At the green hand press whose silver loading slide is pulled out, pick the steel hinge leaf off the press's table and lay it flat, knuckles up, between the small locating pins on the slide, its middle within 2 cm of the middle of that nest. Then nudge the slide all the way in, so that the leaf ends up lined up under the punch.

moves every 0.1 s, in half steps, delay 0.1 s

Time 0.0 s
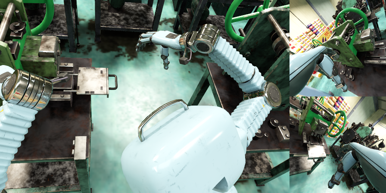C552 R539655421500600500423500564108t516523626i525655627m507655627r489656622l472656603e631642372 L435642355500600500577500436108t516477626i525345627m507345627r489344622l472344603e439646279

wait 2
Rr500488503l500497502
Rr499453501l502470515
Ri501500500r500422477l507429508
Rr502428450l509415472
Rr502461454l504445448
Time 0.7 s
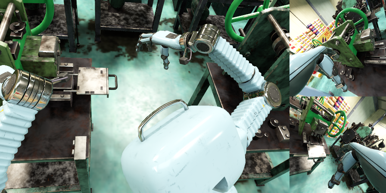C552 R539655421500600500423500564108t516523626i525655627m507655627r488602620l475617619e631642372 L435642355500600500577500436108t516477626i525345627m507345627r489344622l472344603e439646279

Rr502489475l502481460
Rr501498493l500498481
Rt500499499r500499497l501499493
Rt500500499l501500496
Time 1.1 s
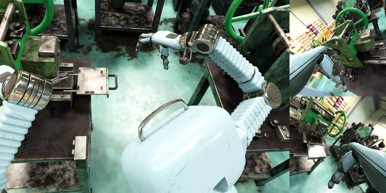C552 R539655421500600500423500564108t516523627i526655627m507655627r491564573l479561568e631642372 L435642355500600500577500436108t516477626i525345627m507345627r489344622l472344603e439646279

Rl501500498e492518506
R501500498t500499500e487528510
Rt500504500i500494500m500494500e487528510
R497500495t500507502i500488500m500488500 L501498498
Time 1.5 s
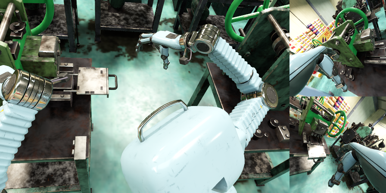C552 R539655421500600500423500564108t516525626i526655627m507655627r490563572l479561564e630646373 L435642355500600500577500436108t516477626i525345627m507345627r489344622l472344603e439646280

R494502492500498500500t500512500i500488500m500488500
R489502485500496500500t500510500i500489500m500488500
R484506479502492501500t500509500i500495500m500495500
R476510473502490501500t500504501i499500500m501500500
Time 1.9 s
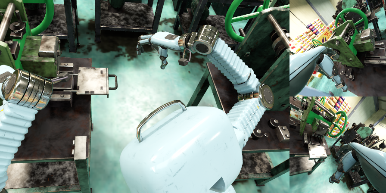C552 R538655419500600500422500563088t516536627i526641627m506641627r490563572l479561563e629647374 L435642355500600500577500436108t516477626i525345627m507345627r489344622l472344603e439646280

R473514467500490503500t500500499i500498500m500498500r500500498l501500498
R468518461500488503500t500499498r500501500l501500499
R463520457500484503500t500499499r500500501l501500500
R458522450500482503500r500500501
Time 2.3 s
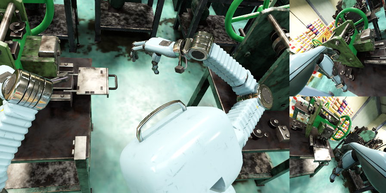C552 R532658412498600500417498556083t516537628i526637627m507637627r491563571l479561562e628648374 L435642355500600500577500436108t516477626i525345627m507345627r489344622l472344603e439647280

R454524446500482503500t500504500
R449528442500480503500t500502500i500497500m500498500r500500499l501500499
R447532438499478504500t500507501i500494501m500494500r500500496l501500497
R444536436501478506500t500502500i500501500m500501500r499500500l501500500
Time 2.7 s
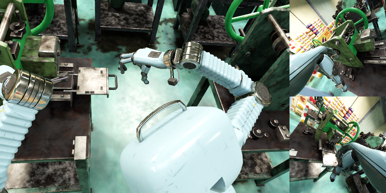C552 R522664401497600501410497544080t516539627i526636627m506636627r491563571l479561563e626648376 L435642355500600500577500436108t516477626i525345627m507345627r489344622l472344603e439647280

R441538436501478506500r500500501
R441542433501478506500
R442546432501478506500e466482526
R442548432502478504500e456496531 Le502496494
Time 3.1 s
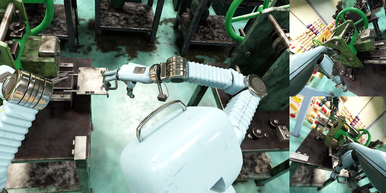C552 R509673387494600500404494529078t516542627i526637627m507637627r491563571l480561563e622644380 L435642355500600500577500436108t516477626i525345627m507345627r489344622l472344603e439646280

R441550436500478503500e445534532
R444546436501478506500
R447556436501480506500
R446554443499480504500
